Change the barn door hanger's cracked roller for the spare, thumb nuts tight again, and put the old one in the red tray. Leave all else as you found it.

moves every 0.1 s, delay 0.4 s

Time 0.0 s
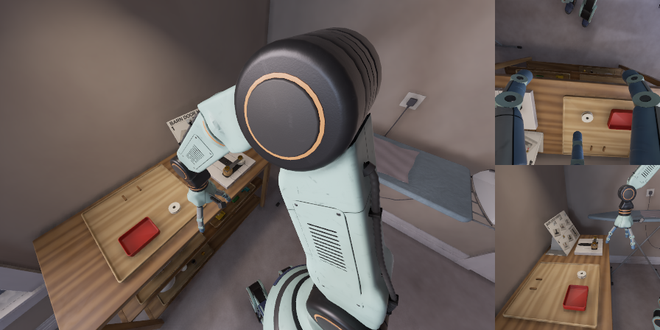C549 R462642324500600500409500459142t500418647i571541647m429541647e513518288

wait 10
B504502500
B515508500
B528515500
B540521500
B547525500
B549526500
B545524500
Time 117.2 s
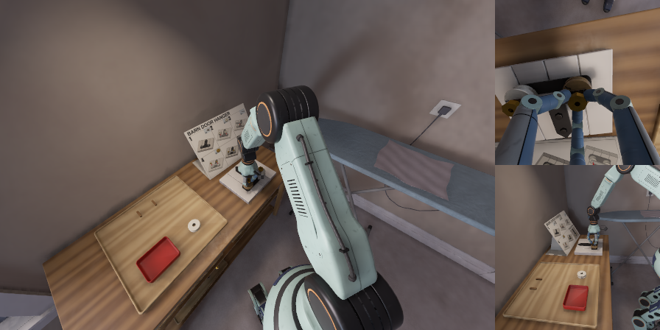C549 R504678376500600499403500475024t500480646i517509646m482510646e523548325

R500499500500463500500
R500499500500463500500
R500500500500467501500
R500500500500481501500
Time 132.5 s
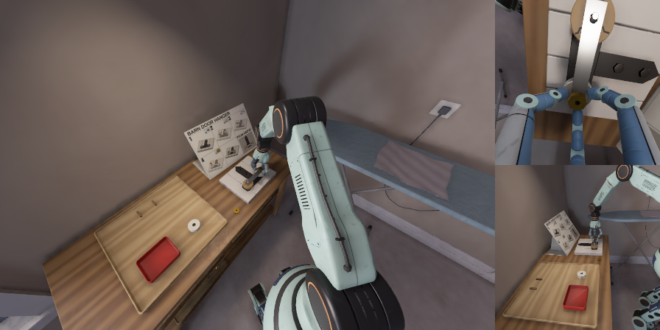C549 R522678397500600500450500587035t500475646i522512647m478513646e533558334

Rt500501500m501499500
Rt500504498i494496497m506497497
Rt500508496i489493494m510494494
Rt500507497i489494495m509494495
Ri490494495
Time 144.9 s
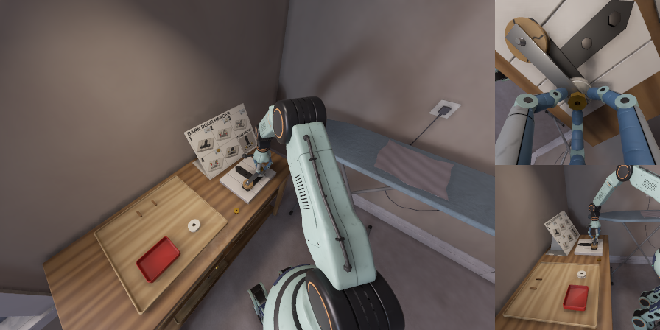C549 R522678397500600500534500594035t500474646i522513646m478513647e533558334

Rt500499500i499499500
Rt500504498i496497498m507496497
Rt500508496i491495495m511494495
Rt500508497i492496496m510494496
Rt500508497i491495496m510494496
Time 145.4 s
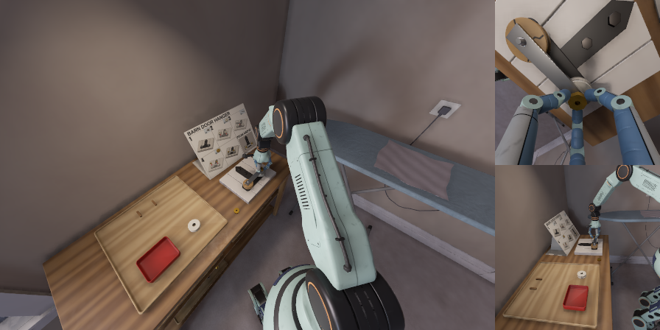C549 R521678397500600500534500594027t500479647i518511647m480511647e533558334

Ri492495496m510494496
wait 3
R500500499500491500500
R499500499500475500500
R499500500500464500500
R500500500500460500500
R500500500500460500500t500508496i491493495m512494494
R499500500499461500500t500510496i490492495m514493494
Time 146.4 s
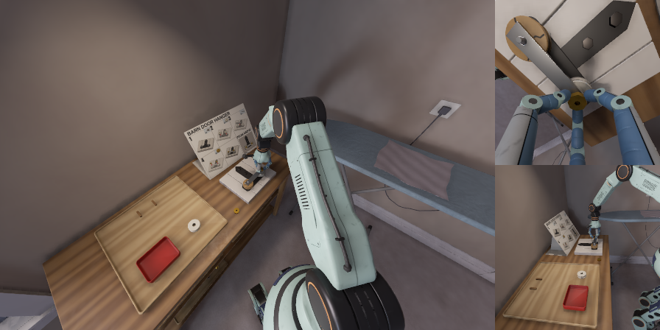C549 R522678397500600500529500596024t500480646i517510646m482510646e533558334

R499500500499460500500i489491494m515492493
R500500500500460501500t500511496m515493493
R500500500500460501500
R500500500500460500500t500511495
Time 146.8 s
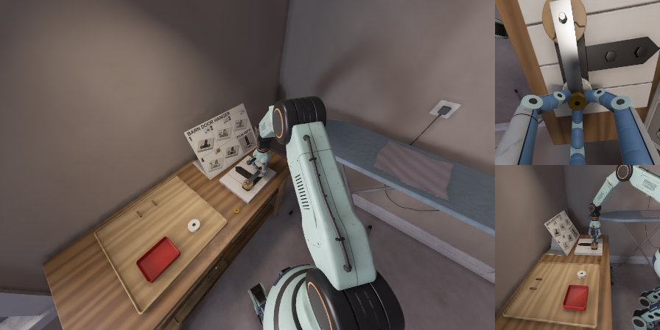C549 R521678397500600500473500596024t500481646i516511646m482510646e533558334

R499500500500460500500
R499500499500460500500
R500500499500460500500
R500500500500460500500
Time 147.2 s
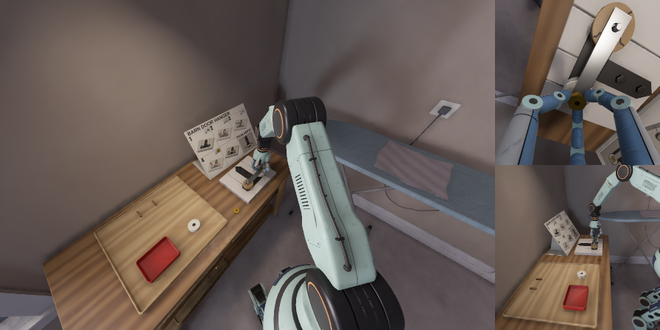C549 R521678397500600499424500565023t500480647i516510646m483510646e533558334

R500500500500460500500
R500500499500460500500
R500500499500460500500
R500500500499460500500
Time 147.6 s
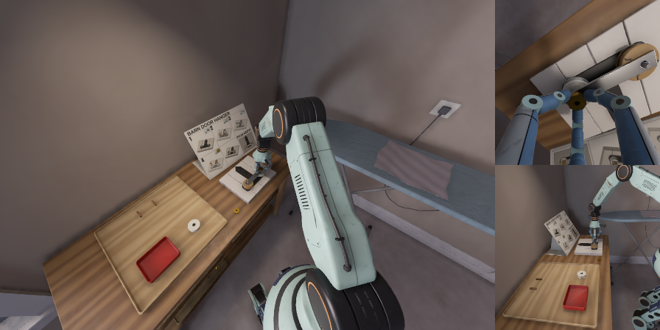C549 R521678397500600499401500510023t500480646i517510646m483510646e533558334

R500500500499460500500
R500500500500460500500
R500500500500460500500
R500500499500469500500
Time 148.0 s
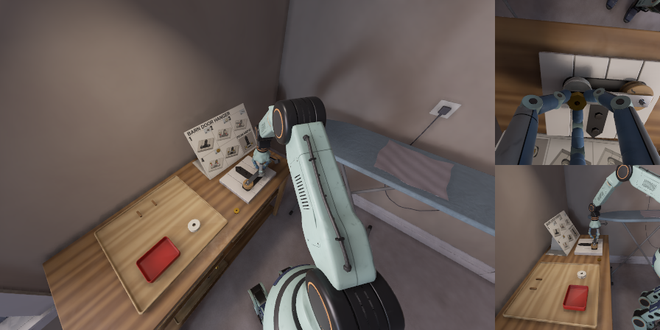C549 R521678397500600500412500452023t500480646i517510646m483510646e533558334

R500500499500485500500t500510496i490492495m512493494
Rt500509496i492493495m511494495
Rt500508497i493494496m509495496
R500500500
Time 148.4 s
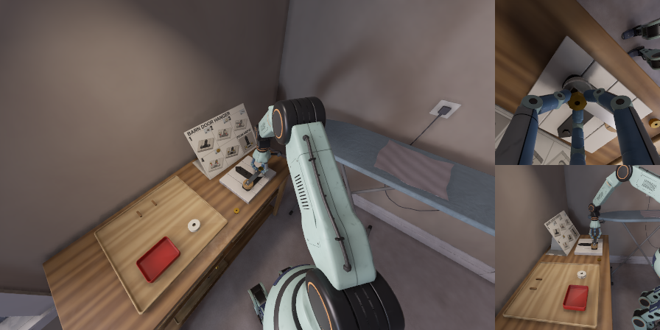C549 R522678397501600499454500411023t500480646i517510646m483510646e532558334

R500500500500500500500
R500499500
hold
R500499500
hold
R500498500
Rt500510496i491494496m511494495
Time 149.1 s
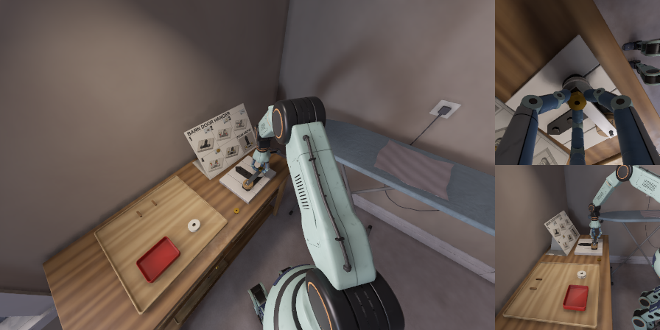C549 R521678397501600499466500406024t500480647i517510646m483510646e532558334

R500500500t500511495i490493495m512493494
Ri489492494m513493494
hold
hold
hold
hold
Rt500509496i491493495m510494495
hold
hold
Rt500508497i492495496m509494496
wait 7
Rt500506498i494497497m507496497
Rt500502499i498499499m502499499
Rt500499500i501501500m499501500
Rt500497500i503502500m497502500
Rt500495500i504502500m496502500
hold
hold
hold
hold
Ri501500500
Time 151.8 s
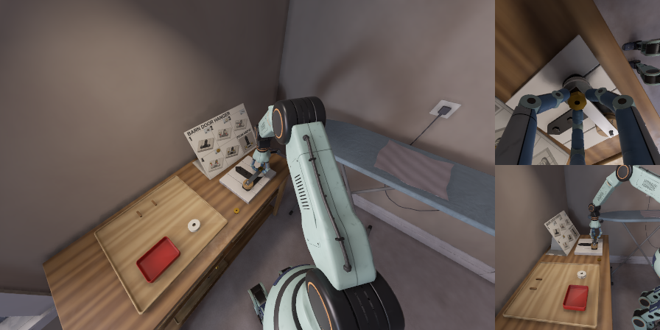C549 R521678397501600500466500406030t500477647i520512646m480512647e532558334

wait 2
R500500500500503500500
R500500500500514500500
R500500500500525500500
R500500500500530500500
R500500500500531500500
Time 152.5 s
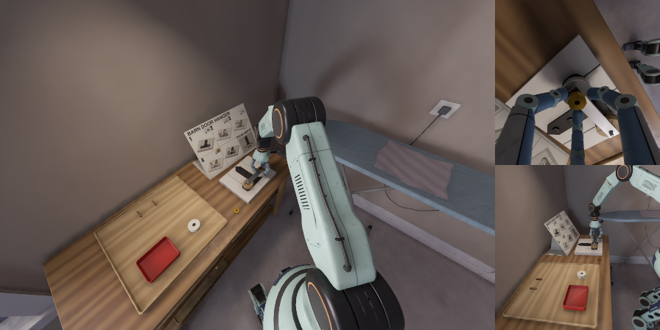C549 R521678397501600500466500406036t500474647i522513646m478513647e532558334

R500500500500531500500
R500500500500531500500
R501500501500531500500
R501500501500531500500
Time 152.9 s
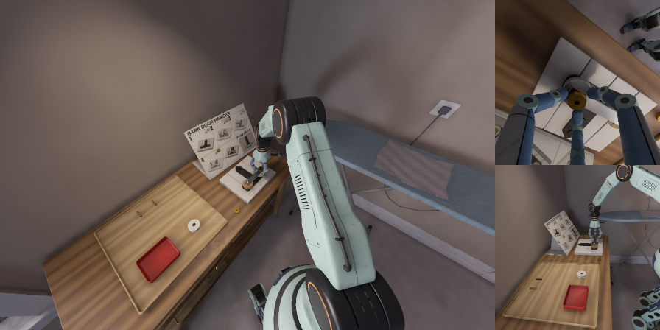C549 R521678397501600499434500425036t500474647i522513646m478513647e532558334

R500500500500531500500
R500500500500531499500
R500500500500530499500
R500500500500531500500
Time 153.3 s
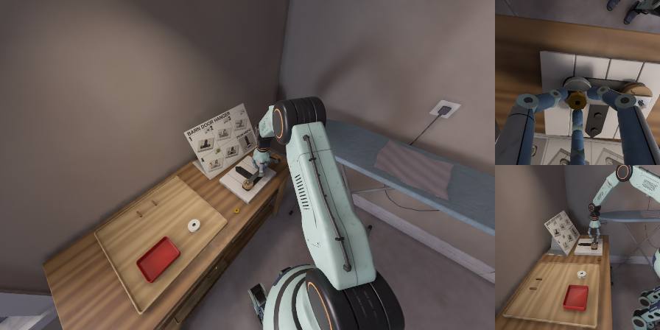C549 R522678397500600499407500462036t500474647i522513646m478513647e533558334

R500500500500531500500
R500500500500531500500
R500500499500531500500
R500500499500531500500
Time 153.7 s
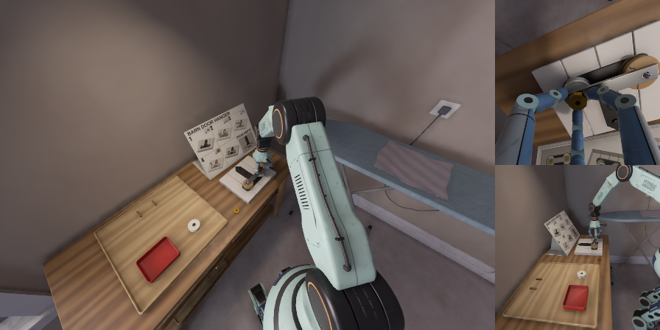C549 R522678397501600499400501507036t500474647i522513646m478513647e533558334

R500500500500530500500
R500500500500531500500
R500500500500531500500
R500500500500531500500
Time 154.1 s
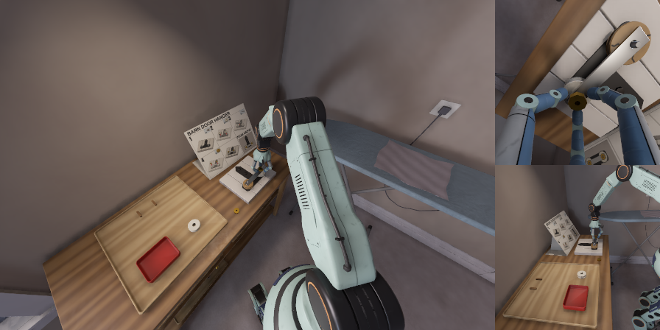C549 R522678397500600499414501552036t500474647i522513646m478513647e533558334

R500500500500531500500
R500500500500531500500
R500500500501530500500
R500500501501530500500
